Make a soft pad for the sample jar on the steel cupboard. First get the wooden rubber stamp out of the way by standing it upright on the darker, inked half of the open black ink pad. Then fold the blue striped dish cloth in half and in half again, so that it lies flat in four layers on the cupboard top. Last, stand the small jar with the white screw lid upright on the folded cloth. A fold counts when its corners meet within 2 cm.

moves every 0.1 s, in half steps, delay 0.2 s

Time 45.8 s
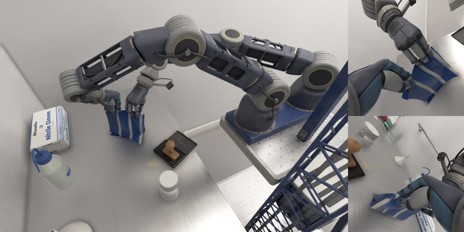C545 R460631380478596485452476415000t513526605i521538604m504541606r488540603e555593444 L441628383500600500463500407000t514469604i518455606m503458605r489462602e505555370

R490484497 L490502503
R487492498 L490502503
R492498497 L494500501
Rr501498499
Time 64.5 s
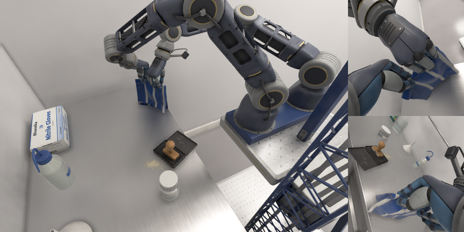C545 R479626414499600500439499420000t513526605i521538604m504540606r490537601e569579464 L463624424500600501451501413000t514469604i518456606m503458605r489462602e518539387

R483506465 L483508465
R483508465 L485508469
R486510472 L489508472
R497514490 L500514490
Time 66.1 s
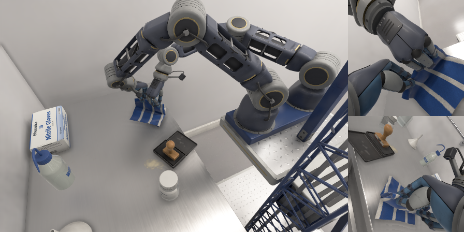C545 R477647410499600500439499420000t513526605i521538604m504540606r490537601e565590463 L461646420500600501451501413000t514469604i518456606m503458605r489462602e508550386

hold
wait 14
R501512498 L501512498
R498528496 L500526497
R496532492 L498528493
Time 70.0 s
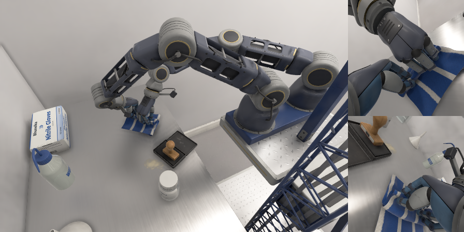C545 R468655394499600500439499420013t513525604i518550606m503552606r489551602e556596447 L451654403500600501451501413014t513474604i518449606m503447605r488447603e501560378

hold
hold
hold
L504496498
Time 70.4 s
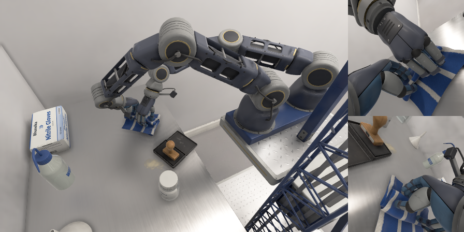C545 R468655394499600500439499420026t513520605i517559606m503559605r490559602e556596447 L451654403500600501451501413027t513481604i518441605m503441605r489441602e501560378

R502488497 L504488498
R504474498e500496503 L502474497500498500500
R503460500500498500500 L502460497
R503450502500496500500 L502448494500496500500
R505448514499494502500 L501450481500496500500
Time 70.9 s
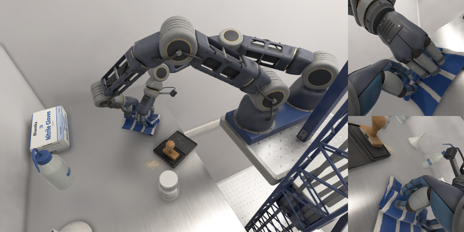C545 R468653394499600500440499420026t513520605i517559606m503559605r490559602e556595448 L451652403500600500452501412027t513481604i518441605m503441605r489441602e502558378

R504460535500494500500 L502462464500496500500
R503474550500496500500 L498478452500494500500
R504484552500496500500 L498488446500494500500
R504492552500496500500 L498492449500496500500
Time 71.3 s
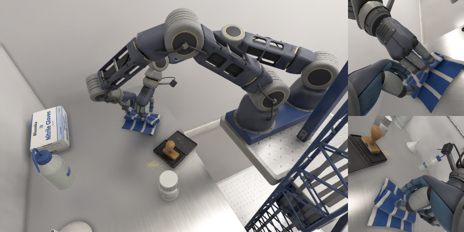C545 R468643399499600500443499418026t513520605i517559606m503559605r490559602e557592450 L451642397500600500455500411027t513481604i518441605m503441605r489441602e506553375

R502496548 L500494453i500501500
R503498530500498500500 L503496470
R503498512 L503496485
hold
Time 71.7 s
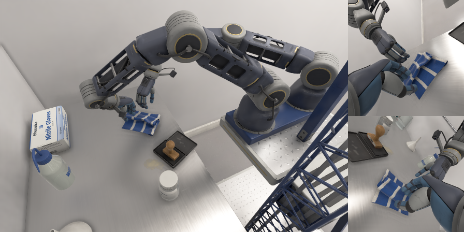C545 R469642409499600499445499417026t513520605i517559606m503559605r490560602e559592454 L450641387500600500457501410027t513481604i518441605m503441605r489441602e506554370

hold
hold
R495510504500504500500t500507500i500494500m500489500r500489500 L512514501500484500500t500489500i500511500m500511500r500511500
R486524505500510500500 L522528501500468500500t500496500i500503500m500501500r500506500
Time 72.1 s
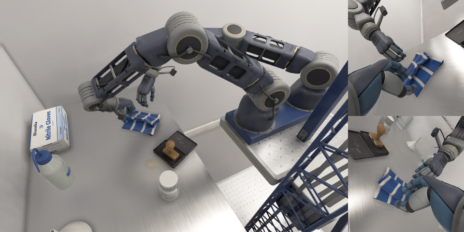C545 R469642410499600499445499416026t513520605i517559606m503559605r490560602e559592454 L450640386500600500457501410027t513481604i518441605m503441605r489441602e506554370

R484534505500514500500t500507500i500493500m500494500r500494499 L524532501502460501500t501485496i500509497m500505498r500506500
R483538503502516501500t500506499i500493499m500497499r500497499 L523530502502456501500t500497500i500505500m500505500r500504500e517478497
R487540501502516501500t500506498i500496499m500497499 L522534504500454500500i500503501m500504501
R490538500499512502500t501514495i500492497m500494498 L519536501500458500500t499502502i500502501m500504501
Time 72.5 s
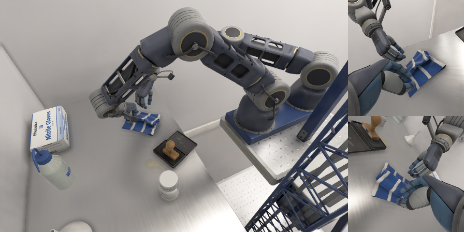C545 R465649412500600500437500422010t513528605i517551606m503550606r490550602e558596452 L454648387500600501484501401007t513469603i518450604m503448605r489449602e510550369

R496538499499508502500t500503499i500498499m500499499r500499500 L516538499500472500500m500501499
R500534500t501508497i500495498m500499499e496526502 L510536500500486500500t501487496i499509497m500505498
R502526501t502513494i500492497m501497498 L506532499t500499500i500501500m500501500
R502518501t502515493i500491496 L506524499t501493498i500504499m500503500
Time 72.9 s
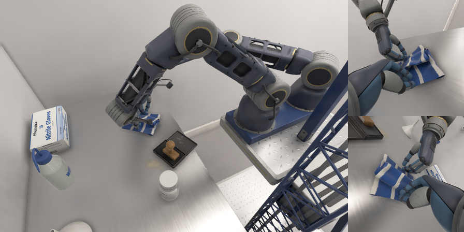C545 R463657412499600499432499426000t513536602i517546604m503546604r490549602e557600452 L457656387500600501506501400003t513469604i518454605m503452605r489452602e510550367

R500506500i499492497r500496500 L504510498t500504502i500497501m500499501
Rt500490504i500504502m500504502r500499500 L504504498t500503501i500497501m500498501
R503504500t501498502i499501501m500502502r500496500 Lt500505502i500496501
Rt500492503i500504502m499504502r500501500 Li500496501m500497501
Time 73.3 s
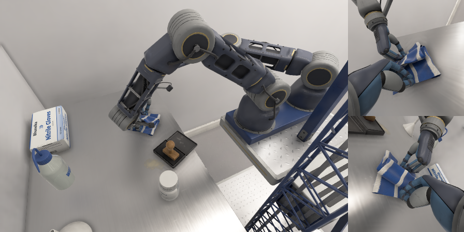C545 R463659412499600499432498426000t512540601i518545603m504544603r490547602e557602452 L457659387500600501507501400000t513466604i517455605m503454605r489452602e509551367

Rt501500501i500502501m499501501r500497500 Lt500505501
Rt501504499i500499500m500500501 Lt500506501i500496501m500497501
Rt501502499i500501500 L502504497t500507501i501496501
R504504501t501500500r500498500 L503504490t500507502
R505504504m500501501 L500504483t499507502i501495501m500497502
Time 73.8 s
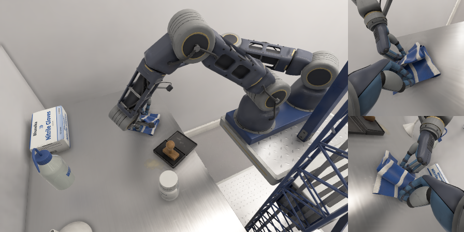C545 R463659412498600499432498426000t512537603i517545604m504545604r490544602e557602452 L457659387500600501507501400001t513466603i517454605m503453605r489452602e509551367

R504504505t500498501i500501501 L499506477t499507502
R504504505i500501501m500502501 L499506474t500502501
R504504508501500498500i500502501 L498506469t500498500
R504504508t500498501 L497508468t500497499i500499501
